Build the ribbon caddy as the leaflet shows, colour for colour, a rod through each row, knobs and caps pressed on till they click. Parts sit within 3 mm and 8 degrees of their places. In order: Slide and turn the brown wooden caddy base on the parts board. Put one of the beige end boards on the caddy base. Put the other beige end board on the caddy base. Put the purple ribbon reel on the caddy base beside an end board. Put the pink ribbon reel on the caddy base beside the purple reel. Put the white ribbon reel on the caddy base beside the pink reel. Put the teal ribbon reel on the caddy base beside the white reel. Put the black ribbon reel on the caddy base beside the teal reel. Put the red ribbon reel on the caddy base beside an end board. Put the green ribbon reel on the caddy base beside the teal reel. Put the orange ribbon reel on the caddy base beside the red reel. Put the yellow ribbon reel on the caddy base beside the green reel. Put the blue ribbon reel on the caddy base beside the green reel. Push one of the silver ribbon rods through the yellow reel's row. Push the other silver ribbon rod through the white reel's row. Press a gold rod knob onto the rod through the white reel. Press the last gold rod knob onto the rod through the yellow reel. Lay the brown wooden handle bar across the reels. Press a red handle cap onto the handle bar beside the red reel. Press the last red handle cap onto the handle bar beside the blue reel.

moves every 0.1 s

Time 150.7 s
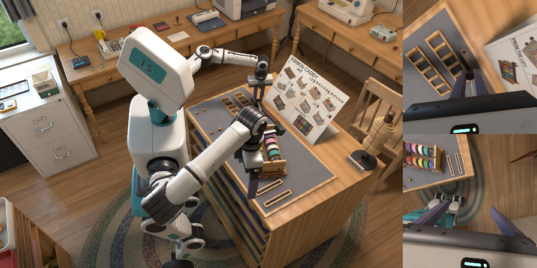C549 R527707376500600500512500401128e470663332 L564795562500600500600500508023e490714561

hold
hold
hold
hold
L500500499
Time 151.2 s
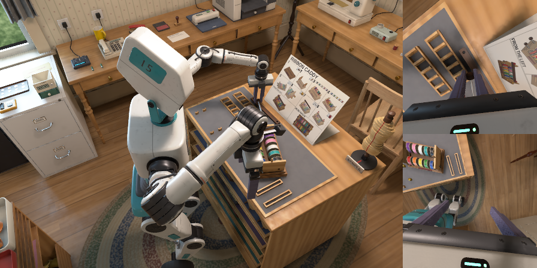C549 R527707376500600500512500401128e470663332 L564795562500600500600500508023e491714561

L500500497
L500500496
L500499495
L501499495
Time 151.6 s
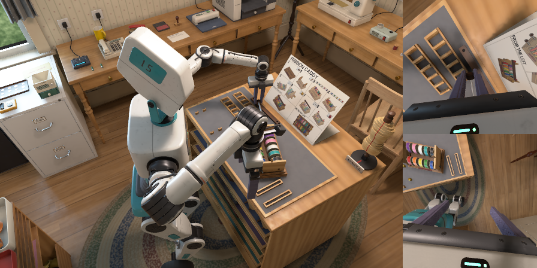C549 R527707376500600500512500401128e470663332 L564795560500600500600500508023e491714561

L501499495
L500500495
L500500496
hold
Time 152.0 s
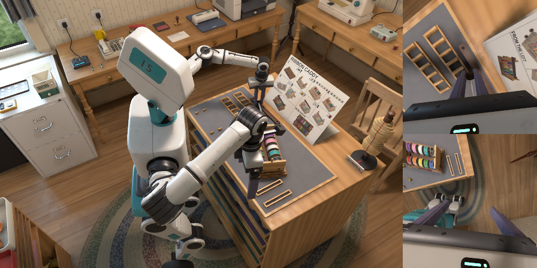C549 R527707376500600500512500401128e470663332 L565795558500600500600500508023e491714561

hold
hold
L500500487499500500500
L500500473
L500499465
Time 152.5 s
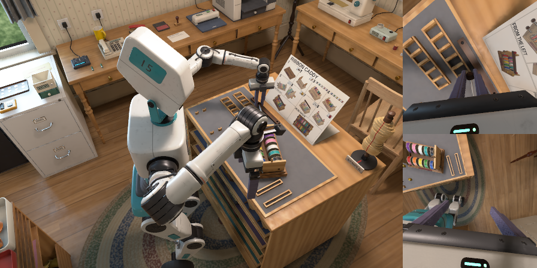C549 R527707376500600500512500401128e470663332 L565795552500600500600500508023e492714560

L501499463
L501500463e508494491
L501501463499500500500
L501501463
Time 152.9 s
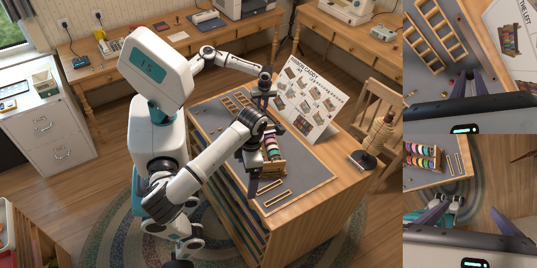C549 R527707376500600500512499401128e470663332 L566795536500600500600500509023e495712557

L501502461
L502501461
L503500462
L502499465e513497483
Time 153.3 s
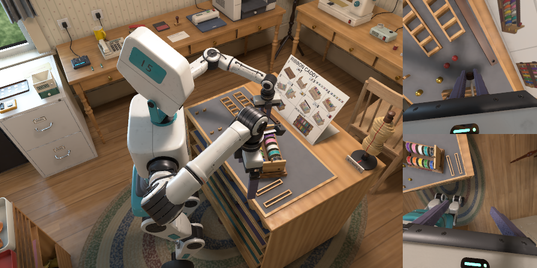C549 R527707376500600500512500401128e470663332 L567796519500600500600500509023e501712551

L501499470e510494485
L500499483e505496492
Le502500498
hold
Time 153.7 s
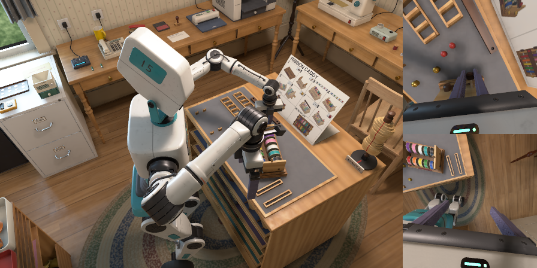C549 R527707376500600500512500401128e470663332 L568795511500600500600500509023e504711547

hold
hold
hold
L500500499
L500499497
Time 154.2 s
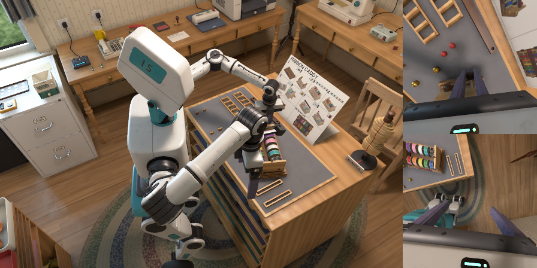C549 R527707376500600500512500401128e470663332 L568795511500600499600500509023e504711547

L501499495
L501499495501501500500
L500499495
L500499496
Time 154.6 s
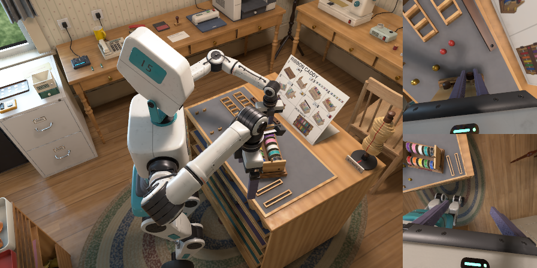C549 R527707376500600500512500401128e470663332 L568795509500600501600500508023e505710545

L501499495
L501500495
L500500495
L500500496
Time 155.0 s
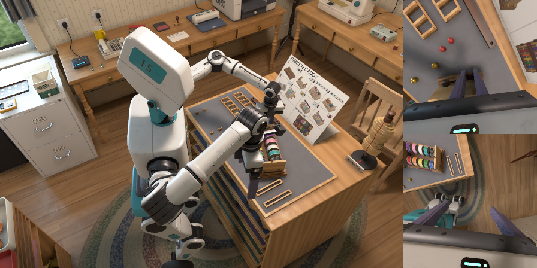C549 R527707376500600500512500401128e470663332 L569795507500600500600500508023e506711544

L500499497
L500499497
L500500497
L500500496
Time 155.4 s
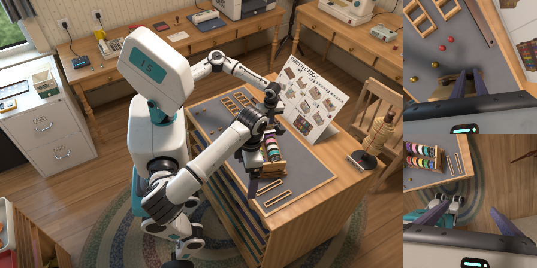C549 R527707376500600500512500401128e470663332 L569795506500600500600500508023e506711544

L500500500
hold
hold
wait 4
L500500500500499500500
